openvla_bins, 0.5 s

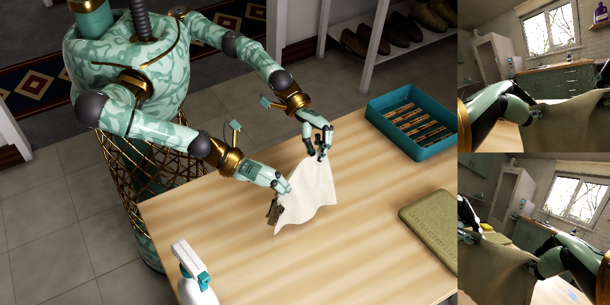R 116 77 848, 63 48 61, 59 22 -78, 0, tips 14 33 103, 14 45 104, 5 38 52. L 197 11 905, 2 100 6, -81 -2 58, 0, tips 12 -33 104, 14 -46 105, 6 -38 52. Camera 1626, -6 -68 -73

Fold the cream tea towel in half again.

128 128 128 128 128 128 0 128 128 128 128 128 128 128 128 128 128 128 128 128 128 128 0 128 128 128 128 128 128 128 128 128
